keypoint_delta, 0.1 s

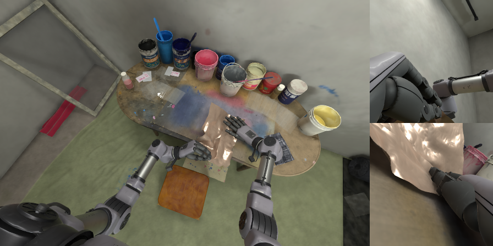R 277 792 294, -22 92 32, -55 -39 74, 31, tips 57 103 74, 30 144 96, 5 155 100, -20 145 97, -45 124 84. L 108 687 146, 93 15 -34, -30 85 -44, 0, tips 13 -38 125, 20 -48 125, 5 -49 126, -12 -43 56, -28 -40 51. Base. Camera 1247, 0 91 42, 100 0 0

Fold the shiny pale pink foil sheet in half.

R503502510500500498505505493t499501500i500498502m500495505r500499500l500500500 L499503499500500500500500500t504476490i499511496m500512493r500500500l500500500 B500500500
